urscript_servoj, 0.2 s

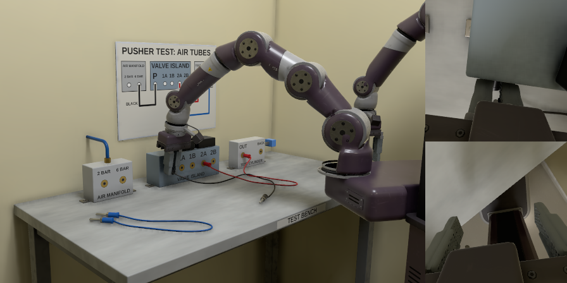R joints -40 10 9 126 0 35 40, 285 1 94, 0 0 -100, 0 -100 0, 94. L joints 51 42 6 81 7 40 -26, 401 582 58, 18 10 -98, 50 -87 1, 14. Torso joints 652. Base. Camera -932 767 393, 96 -23 -18, -23 -97 1
servoj([-0.6980, 0.1726, 0.1619, 2.2014, -0.0013, 0.6065, 0.6989]) # right
rq_move(0) # right
servoj([0.8869, 0.7327, 0.1125, 1.4177, 0.1185, 0.6946, -0.4488]) # left
rq_move(218) # left
set_torso([0.652])
set_base([0.000, 0.000, 0.0000])

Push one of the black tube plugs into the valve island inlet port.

servoj([-0.6969, 0.1691, 0.1627, 2.2055, -0.0008, 0.6041, 0.6975]) # right
servoj([0.8953, 0.6815, 0.1349, 1.4786, 0.1370, 0.6389, -0.4731]) # left
rq_move(255) # left
set_base([0.000, 0.000, -0.0008])
